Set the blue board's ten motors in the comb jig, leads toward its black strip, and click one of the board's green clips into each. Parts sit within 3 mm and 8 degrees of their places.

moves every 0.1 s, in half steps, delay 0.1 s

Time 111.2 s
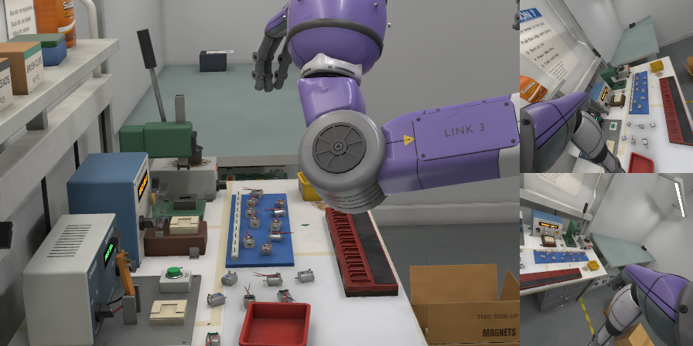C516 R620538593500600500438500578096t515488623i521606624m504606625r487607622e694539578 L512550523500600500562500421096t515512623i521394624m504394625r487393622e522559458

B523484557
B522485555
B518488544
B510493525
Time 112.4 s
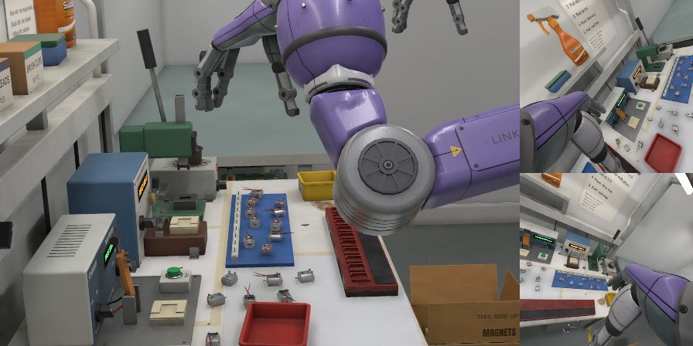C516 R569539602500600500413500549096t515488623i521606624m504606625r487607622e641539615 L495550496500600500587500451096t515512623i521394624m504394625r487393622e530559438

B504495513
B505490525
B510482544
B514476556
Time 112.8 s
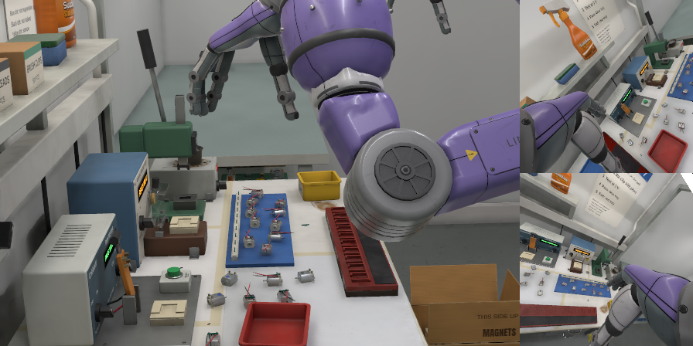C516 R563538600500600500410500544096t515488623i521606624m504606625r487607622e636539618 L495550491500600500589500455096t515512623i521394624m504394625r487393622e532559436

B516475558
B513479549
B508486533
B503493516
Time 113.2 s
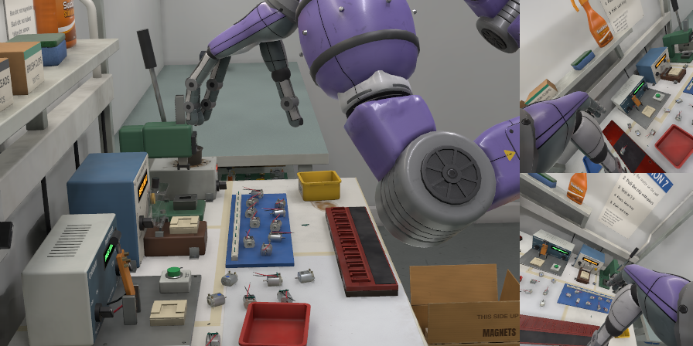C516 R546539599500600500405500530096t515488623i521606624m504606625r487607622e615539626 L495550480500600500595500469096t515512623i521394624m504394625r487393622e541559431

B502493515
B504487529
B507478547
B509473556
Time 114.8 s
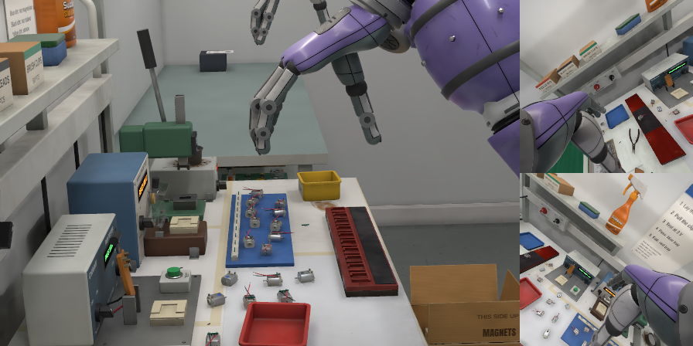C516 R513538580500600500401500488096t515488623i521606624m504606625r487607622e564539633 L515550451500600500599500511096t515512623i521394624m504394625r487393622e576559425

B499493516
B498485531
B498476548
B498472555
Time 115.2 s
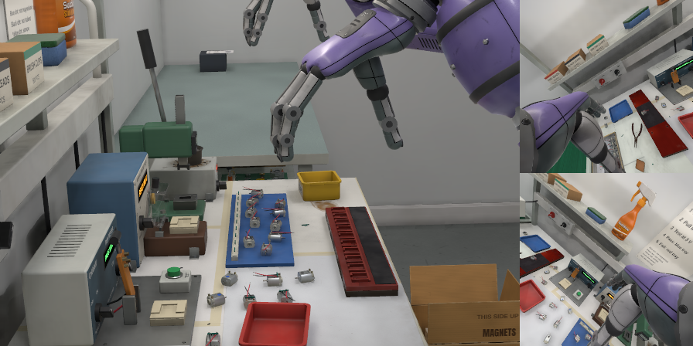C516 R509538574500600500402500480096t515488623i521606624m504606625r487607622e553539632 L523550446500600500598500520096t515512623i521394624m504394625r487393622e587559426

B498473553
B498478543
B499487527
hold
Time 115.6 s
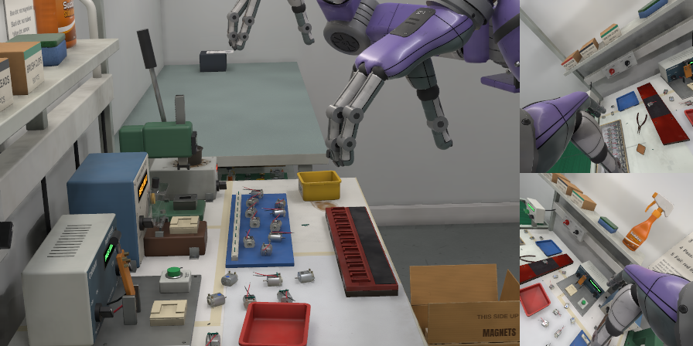C516 R504538567500600500405500468096t515488623i521606624m504606625r487607622e541539630 L533550442500600500595500532096t515512623i521394624m504394625r487393622e600559429

hold
hold
hold
hold
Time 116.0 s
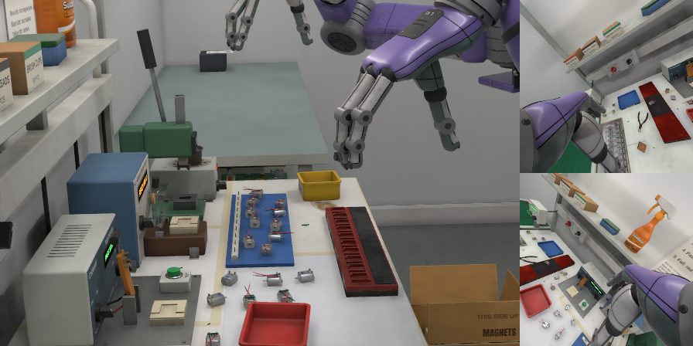C516 R504538566500600500405500468096t515488623i521606624m504606625r487607622e541539629 L534550441500600500595500532096t515512623i521394624m504394625r487393622e600559429

hold
hold
hold
Ri499500500m500495500r500499500
Ri497500500m500471496r500482501
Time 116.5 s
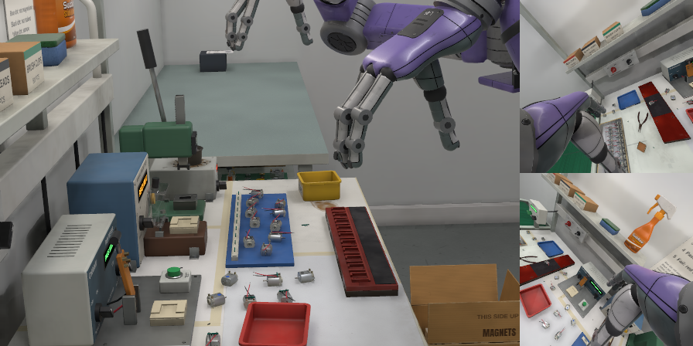C516 R504538566500600500405500468096t515488623i521606624m504606625r487607622e541539629 L533550441500600500595500532096t515512623i521394624m504394625r487393622e600559429

Ri496500500m501447477r501452490
Ri495500500m502449460r502439461
Rm502471457r502458450
Rm501491473
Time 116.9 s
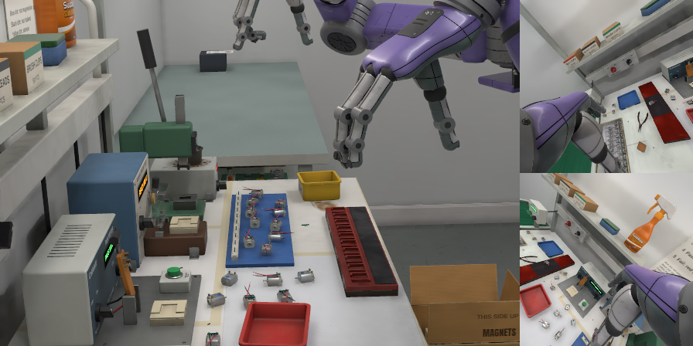C516 R504538566500600500405500468076t515488623i517605624m505553602r488555608e541539629 L533550441500600500595500532096t515512623i521394624m504394625r487393622e600559429

Rm500499490r501498482
Rm500499497r500500492
hold
Rr500500498
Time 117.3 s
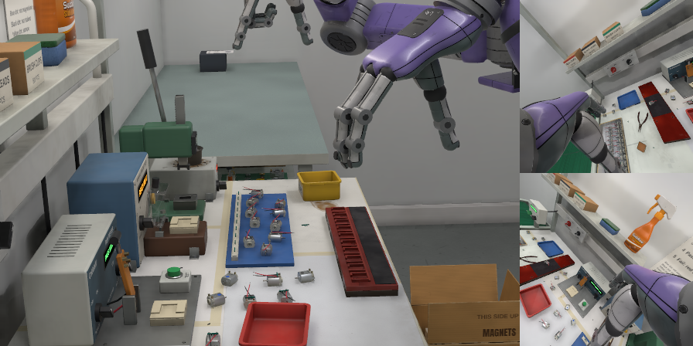C516 R504538566500600500405500468072t515488623i515605624m506544576r490540568e541539629 L533550441500600500595500532096t515512623i521394624m504394625r487393622e600559429

hold
R500500498
R503504491495500497500
R505506483489502494500
R507510472482504491500e503504506
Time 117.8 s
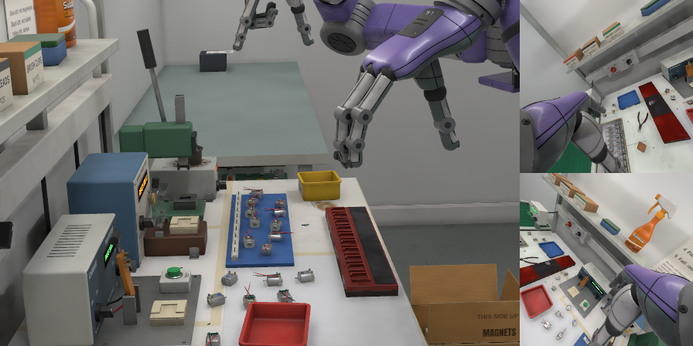C516 R504539565501600498405501468072t515488623i515605624m506543575r490540566e541539629 L534550441500600500595500532096t515512623i521394624m504394625r487393622e600559429

R510512464475504486500e505500507
R516514454470506481500e506502509
R521514448463508474500e505504507
R528514440458512467500e506510509
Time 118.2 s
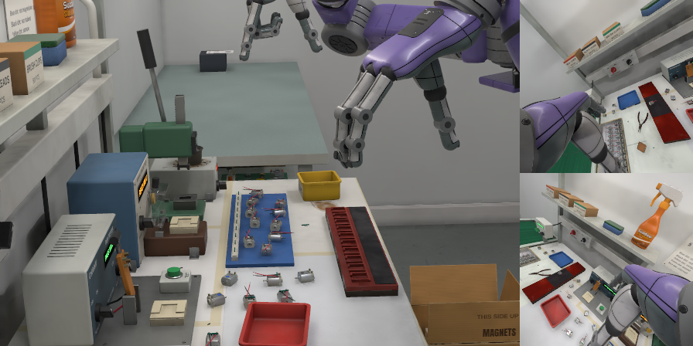C516 R508542555514596477405507471072t515488623i515605624m506543575r490540566e541540630 L534550441500600500595500532096t515512623i521394624m504394625r487393622e600559429

R531510436452514460500e505512507
R537506431449518450500e505512507
R539498430447522440500e508510511
R541490432445526430500e508512511
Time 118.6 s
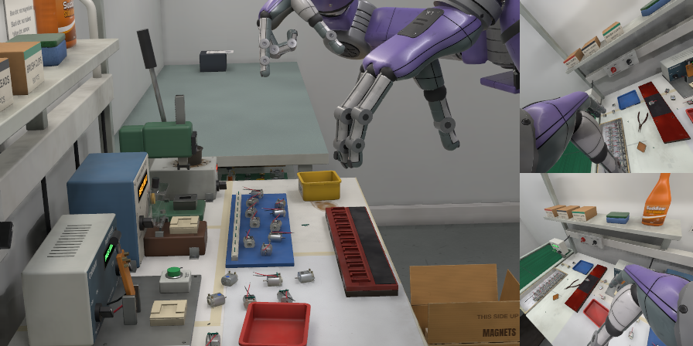C516 R515542541536577447407527476072t515488623i515605624m506543575r490540566e542542631 L533550441500600500595500532096t515512623i521394624m504394625r487393622e600559429

R538480437443530419500e510510512
R530472442443536406500e510516512
R518462450446538398500e510512512
R501462459450540387500e510512512
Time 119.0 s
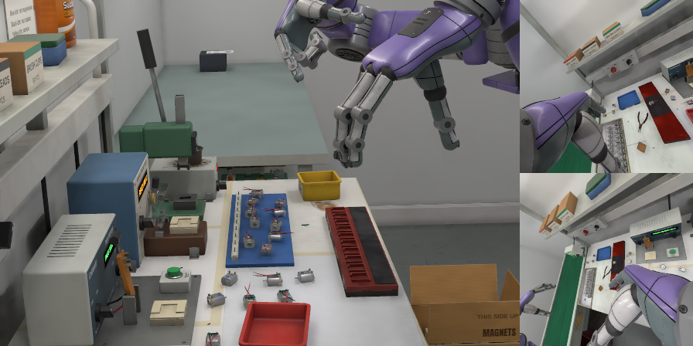C516 R523535527550522416431569477072t515488623i515605624m506543575r490540566e544544634 L533550441500600500595500532096t515512623i521394624m504394625r487393622e600559429

R483458471450542377500e513512514
R464464482453542368500e512512512
R446474493453542360500e515512518
R428490505455542358500e515510518
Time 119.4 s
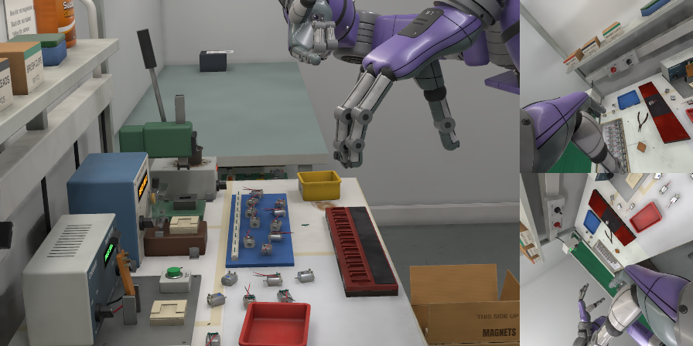C516 R515524521504455411508589455072t515488623i515605624m506543575r490540566e547547637 L533550441500600500595500532096t515512623i521394624m504394625r487393622e600559429

R414510517453544350500e518510519
R402532531453546348500e517506517
R402558546452546354500e520500521
R405586559450552356500
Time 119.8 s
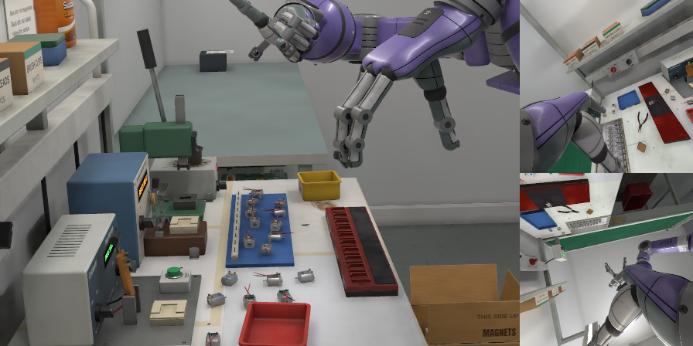C516 R496528526437461433556538426072t515488623i515605624m506543575r490540566e549548639 L533550441500600500595500532096t515512623i521394624m504394625r487393622e600559429

R413610572451558358500
R429628581450560365500e519500517
R448636588452564376500e519498517
R470640593454568386500e519496517
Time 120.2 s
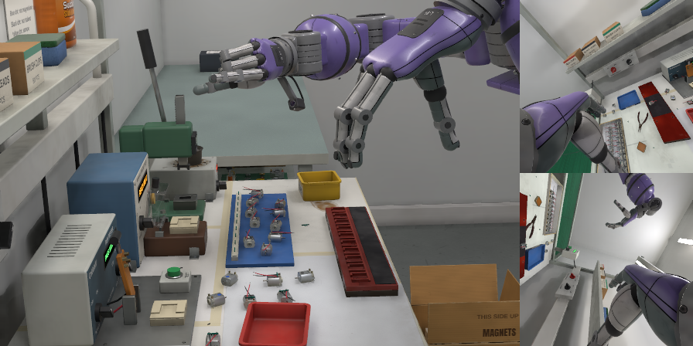C516 R477558545410536474509458410072t515488623i515605624m506543575r490540566e554548644 L533550441500600500595500532096t515512623i521394624m504394625r487393622e600559429

R492642595457572396500e519496517
R509638598463574407500e519496517
R525630595469574416500e517498513
R536618591473572426500e517498513
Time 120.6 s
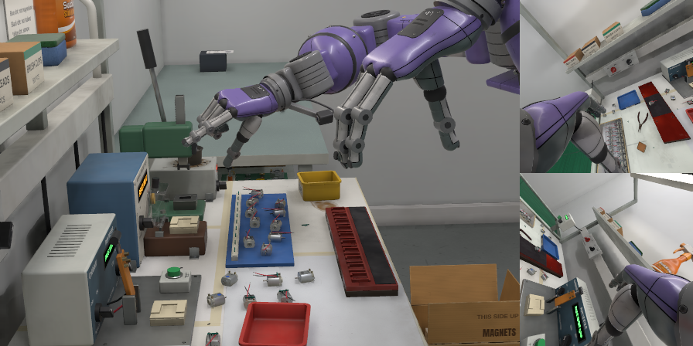C516 R479589566447584495435456439072t515488623i515605624m506543575r490540566e558547648 L534550441500600500595500532096t515512623i521394624m504394625r487393622e600559429

R545600583479568437500e514496512
R550586577484564446500
R550570566490556457500
R546556555494548465500
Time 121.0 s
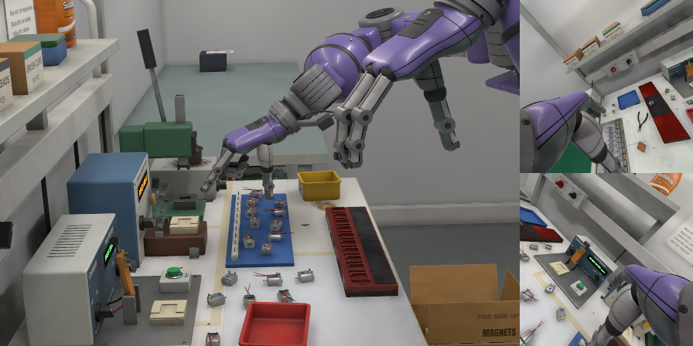C516 R490608582483599500403483481072t515488623i515605624m506543575r490540566e561547650 L534550441500600500595500532096t515512623i521394624m504394625r487393622e600559429

R540544544497538472500
R530530531499528480500
R520520521500518486500
R510508510501510492500
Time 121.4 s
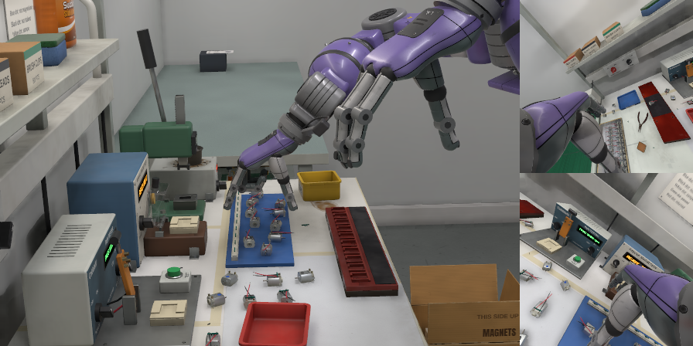C516 R497615590498600500400498502072t515488623i515605624m506543575r490540566e563548651 L534550441500600500595500532096t515512623i521394624m504394625r487393622e600559429

hold
hold
R500500498
hold
hold
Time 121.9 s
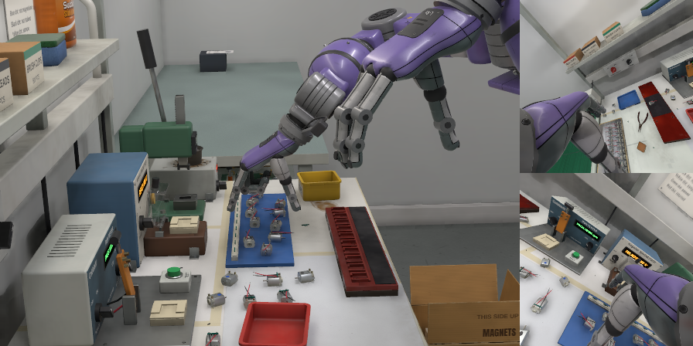C516 R498616590500600500400500504072t515488623i515605624m506543575r490540566e563548651 L533550441500600500595500532096t515512623i521394624m504394625r487393622e600559429

hold
R500508500t500505502i500489502
R500516500t500510502i500484502
R500530500t500511501i500485501
R500540500t500512500i500489500
R500538500t500510500i500489500e493506495
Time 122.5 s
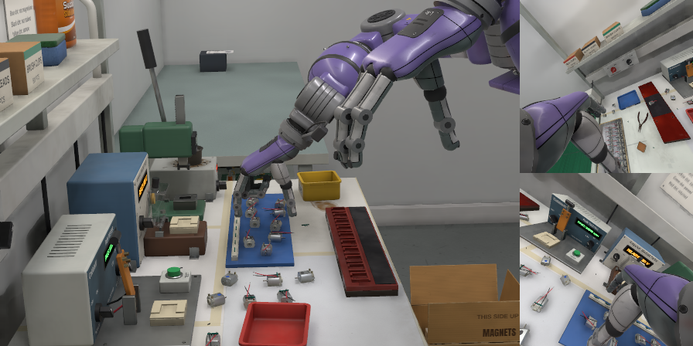C516 R498619590500600500400500504055t515497625i515590626m506543575r490540566e562549651 L534550441500600500595500532096t515512623i521394624m504394625r487393622e600559429

R500526500498500502500t500510500i500489500e495500497
R500520498t500511500i500490500
R500520500t500510500i500495500
R500518500t500509500i500497500
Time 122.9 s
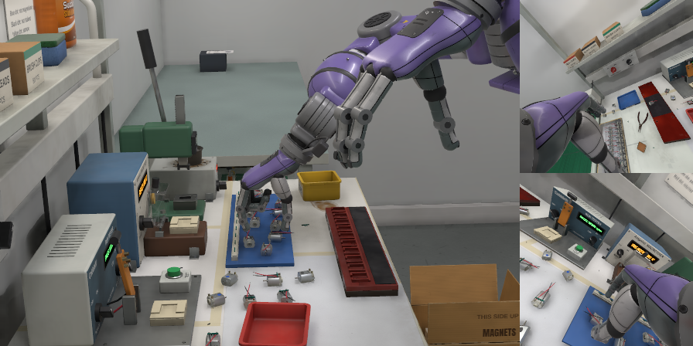C516 R498626590500600500400500504032t515512625i515576626m506543575r490540566e561550649 L534550441500600500595500532096t515512623i521394624m504394625r487393622e600559429

R500510500t500501499i501494499m500500499
R500506500t501511498i502484497m500500497r500500498
Rt500503500i499500500m500501500r500501500
Rt500507500i500498500m500501500r500500499
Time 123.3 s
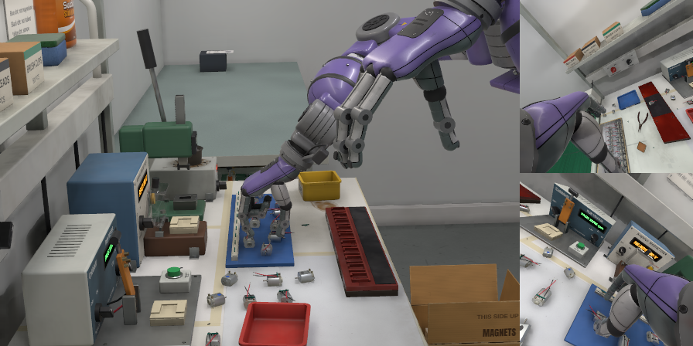C516 R498628590499600499400499504022t515519624i516568624m506543573r490540565e560551649 L533550441500600500595500532096t515512623i521394624m504394625r487393622e600559429

Rt499498501i499508501m500500502r500500501
Rm500500501
hold
hold
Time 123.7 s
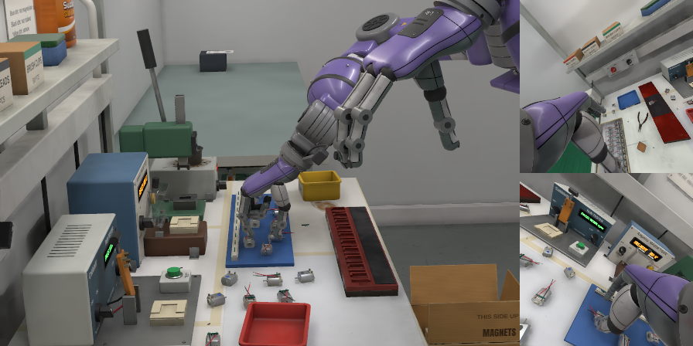C516 R498628590499600500400499504021t515522625i515572625m506543574r490540566e560551649 L534550441500600500595500532096t515512623i521394624m504394625r487393622e600559429

hold
R503506508502506500500
R506512513502512500500
R506516509500510500500
R503516504
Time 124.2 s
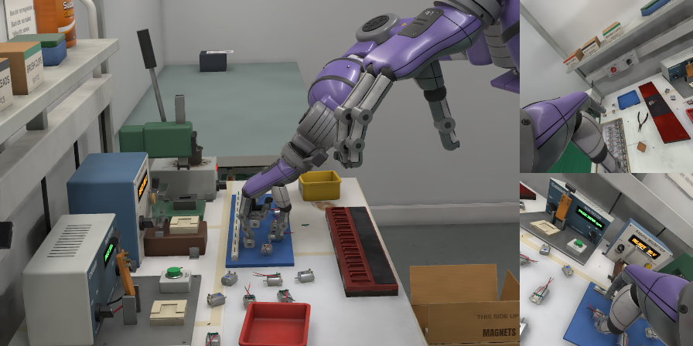C516 R498629592500600500400499508023t515521625i515573625m506544574r490540566e560551649 L533550441500600500595500532096t515512623i521394624m504394625r487393622e600559429

R502512500
hold
hold
hold
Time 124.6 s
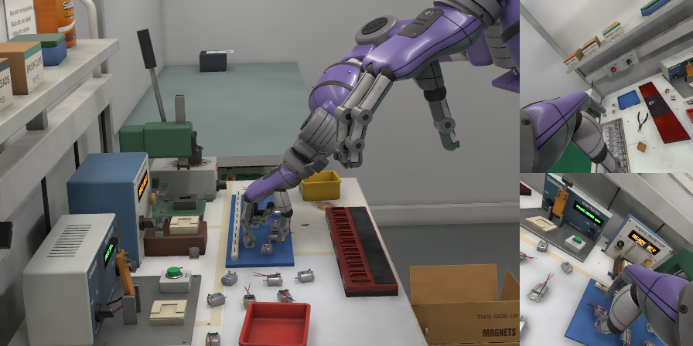C516 R499631592499600500401499510023t515521625i515573625m506544574r490540566e560552649 L534550441500600500595500532096t515512623i521394624m504394625r487393622e600559429

R500508500
R500516500
R500520500
R498514500
R500508500
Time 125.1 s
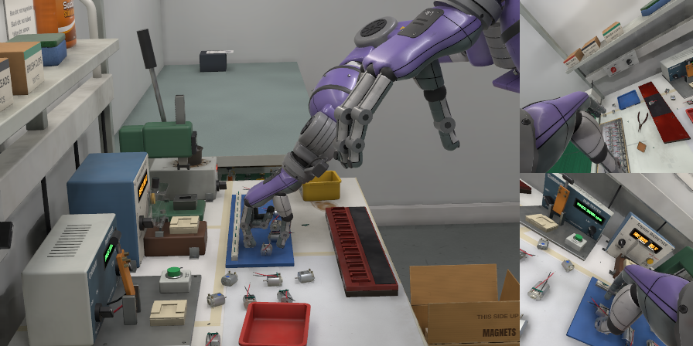C516 R499634592499600500401500510023t515521625i515573625m506544574r490540566e560553648 L533550441500600500595500532096t515512623i521394624m504394625r487393622e600559429

hold
hold
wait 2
R500502500
R500504500
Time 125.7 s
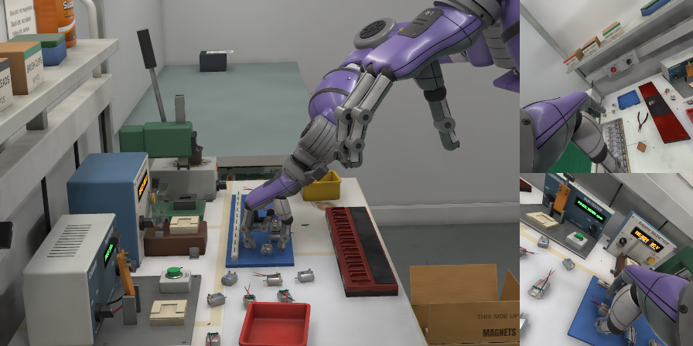C516 R499635592499600500401499510023t515521625i515573625m506544574r490540566e559553648 L533550441500600500595500532096t515512623i521394624m504394625r487393622e600559429

R500506500
hold
R500504500
R500506500
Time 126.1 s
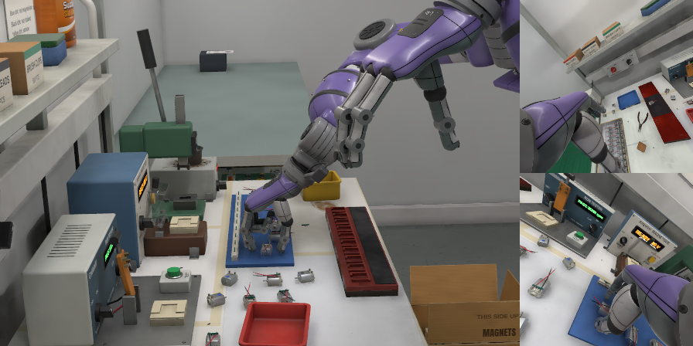C516 R499636592499600500401499510023t515521625i515573625m506544574r490540566e559554648 L533550441500600500595500532096t515512623i521394624m504394625r487393622e600559429

R500506500
R500506500
R500504500
R500500500
hold
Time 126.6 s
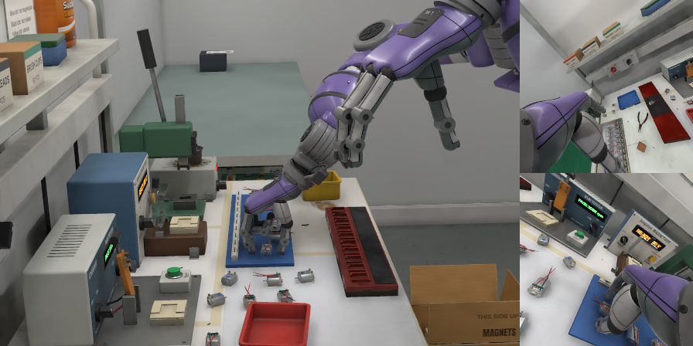C516 R499637592499600500401499510023t515521625i515573625m506544574r490540566e559554647 L534550441500600500595500532096t515512623i521394624m504394625r487393622e600559429

hold
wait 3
R500500500500500498500
R500498502
hold
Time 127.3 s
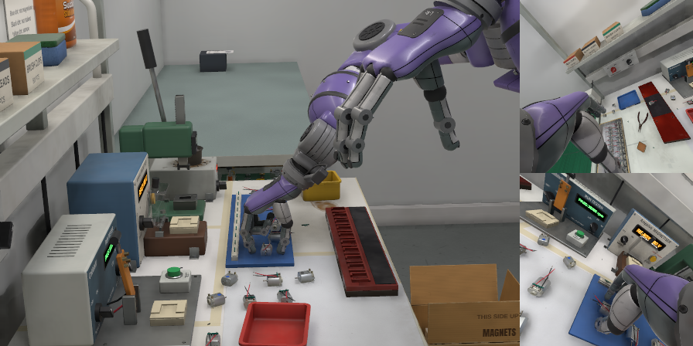C516 R499637592500600500401500510023t515521625i515573625m506544574r490540566e559554647 L533550441500600500595500532096t515512623i521394624m504394625r487393622e600559429

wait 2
Rt500507500i500496500
hold
Rt500506500i500496500
Rt500505500i500496500
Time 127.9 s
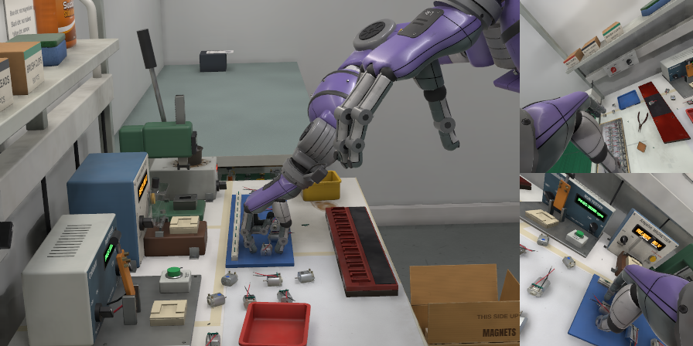C516 R499636592500600500401500510015t515527625i515570625m506544574r490540566e559554648 L533550441500600500595500532096t515512623i521394624m504394625r487393622e600559429

Rt500505500i500496500
Rt500505500i500496500
Rt500505500i500496500
Rt500501500i500495500
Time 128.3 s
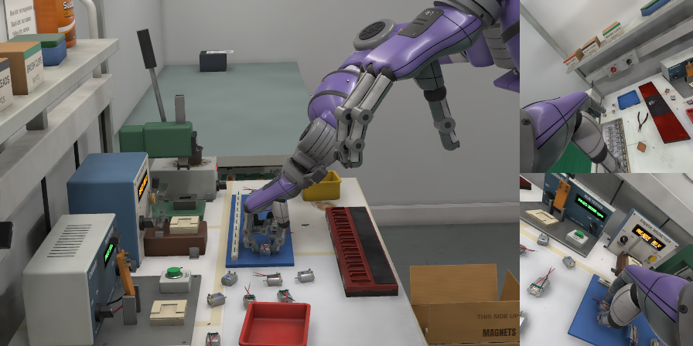C516 R499636592500600500401500510009t515531625i516566625m506544574r490540566e559554648 L534550441500600500595500532096t515512623i521394624m504394625r487393622e600559429

Rt500504498i500497499
Rt501509497i501493498m500500497r500500498
Rt501513496i501490497r500500497
Rm500500497r500500497
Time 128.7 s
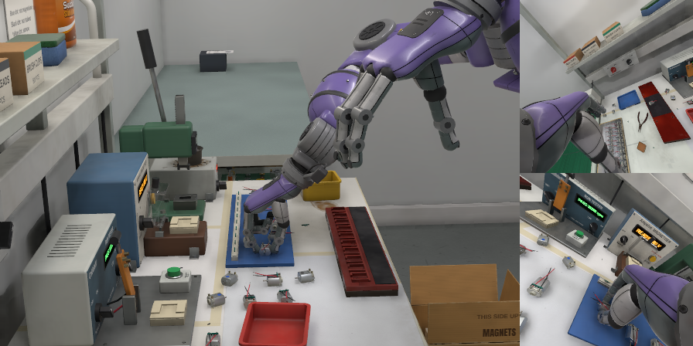C516 R499636592500600500401500510006t515533624i515565625m506544572r490540564e559554648 L533550441500600500595500532096t515512623i521394624m504394625r487393622e600559429

Ri502489497m500500497r500500497
R500498500i502489497m500500497r500500497
R500494500m500500497r500500497
R500486500
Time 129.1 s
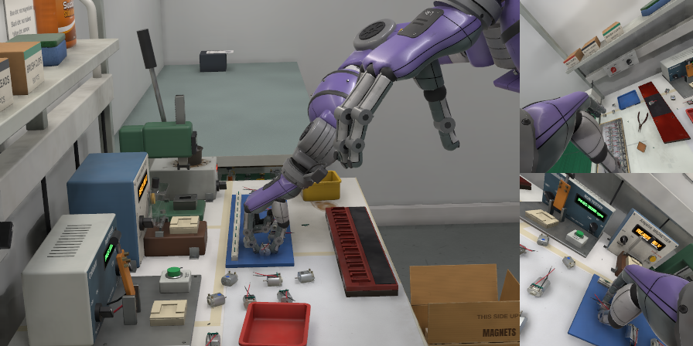C516 R499636592500600500401500510006t515533624i516565625m506544569r490540560e559554648 L533550441500600500595500532096t515512623i521394624m504394625r487393622e600559429

R500478500m500500497r500501497
R504464501500492500500
R513446504500482500500m500500497r500501498
R530442509500462500500
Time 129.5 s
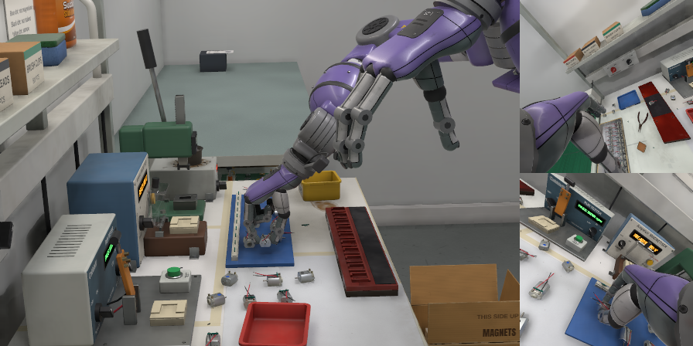C516 R500630592500600500400500506006t515533624i516565625m506544566r490541557e561552649 L533550441500600500595500532096t515512623i521394624m504394625r487393622e600559429

R549454514498440498500m500501498r500501499
R560472518496426499500
R562486518496424499500
R560498516497428496500
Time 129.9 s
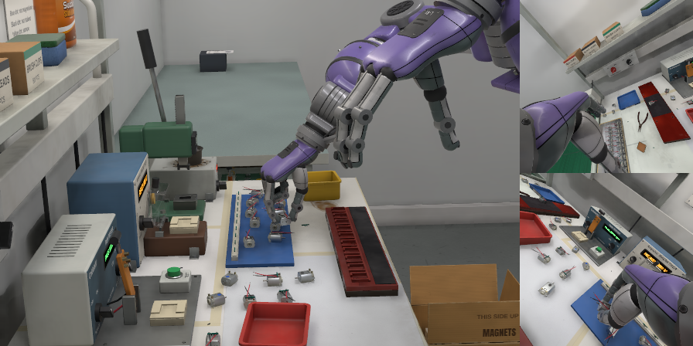C516 R510622595501600499406500465007t515534624i516565625m506545563r490542556e574545657 L534550441500600500595500532096t515512623i521394624m504394625r487393622e600559429

R553502515497432496500
R549500516498436498500
R549500516498436498500
R551502515497436496500
